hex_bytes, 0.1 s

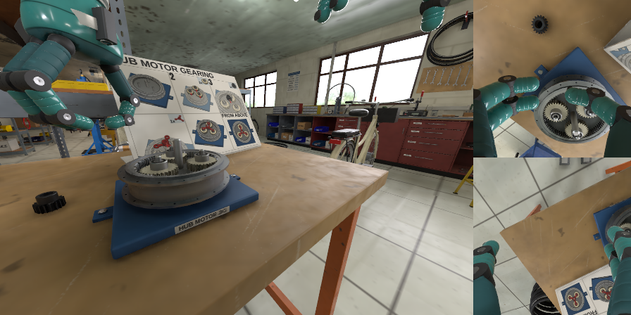R 173 -113 223, 0 100 0, -98 0 -21, 126, tips 0 -75 146, 12 74 147, -12 74 147. L -185 25 211, -2 100 -7, 20 8 98, 27, tips 0 23 130, 12 -22 130, -12 -22 130. Base. Camera 132, 0 28 96, 100 0 0

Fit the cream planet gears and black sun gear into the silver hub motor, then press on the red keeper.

8008008008008008000008008008008008008008008008008ED79F8748027FF850C77800800800800800800800800800800800800
